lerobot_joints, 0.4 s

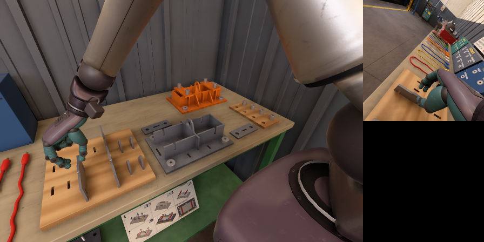R joints -26 45 6 91 -128 -36 78, 465 364 101, -1 0 -100, -1 100 0, 18, tips 15 31 124, 24 63 125, 7 63 125, -10 40 66, -21 39 60. Torso joints 770. Base. Camera 60 273 434, 71 -42 -56, -50 -87 1
{"j1.pos": -26.4, "j2.pos": 45.4, "j3.pos": 6.0, "j4.pos": 91.4, "j5.pos": -127.7, "j6.pos": -35.5, "j7.pos": 78.0, "grip.pos": 18, "thumb_x.pos": 15.4, "thumb_y.pos": 30.6, "thumb_z.pos": 124.2, "index_x.pos": 23.9, "index_y.pos": 63.2, "index_z.pos": 125.4, "middle_x.pos": 6.6, "middle_y.pos": 63.2, "middle_z.pos": 125.1, "ring_x.pos": -9.6, "ring_y.pos": 40.1, "ring_z.pos": 65.7, "little_x.pos": -21.5, "little_y.pos": 39.3, "little_z.pos": 59.7, "t1.pos": 770.4, "forward.pos": 0.0, "left.pos": 0.0, "turn_left.pos": 0.0}

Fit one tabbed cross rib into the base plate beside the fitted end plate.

{"j1.pos": -26.4, "j2.pos": 45.5, "j3.pos": 6.2, "j4.pos": 91.2, "j5.pos": -127.6, "j6.pos": -35.3, "j7.pos": 78.1, "grip.pos": 19, "thumb_x.pos": 15.4, "thumb_y.pos": 30.1, "thumb_z.pos": 124.2, "index_x.pos": 23.9, "index_y.pos": 62.9, "index_z.pos": 125.4, "middle_x.pos": 6.5, "middle_y.pos": 63.1, "middle_z.pos": 125.1, "ring_x.pos": -9.7, "ring_y.pos": 40.1, "ring_z.pos": 65.7, "little_x.pos": -21.4, "little_y.pos": 39.0, "little_z.pos": 59.8, "t1.pos": 770.2, "forward.pos": 0.0, "left.pos": -0.1, "turn_left.pos": 0.0}
